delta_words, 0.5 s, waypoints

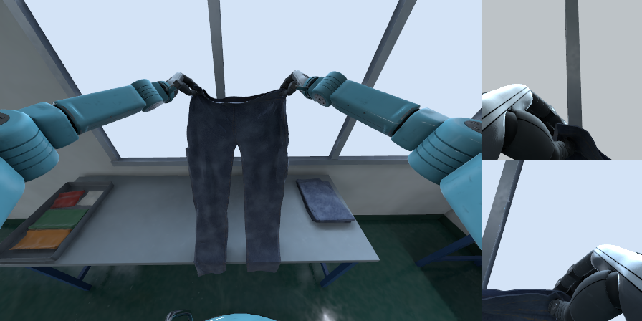R 163 202 656, -45 68 58, 19 -56 81, 0, tips 15 43 122, 21 57 125, 4 56 124. L -169 199 656, 61 56 56, 30 50 -81, 0, tips 15 -42 122, 20 -55 125, 4 -55 125. Base. Head 0 40. Camera 1014, 0 64 77, 100 0 0

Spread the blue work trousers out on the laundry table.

R up 1 near 1 tipaway 0t503521490i499483492m501493497 L up 1 near 1 tipaway 0t503477489i500517492m501507497 B500500500
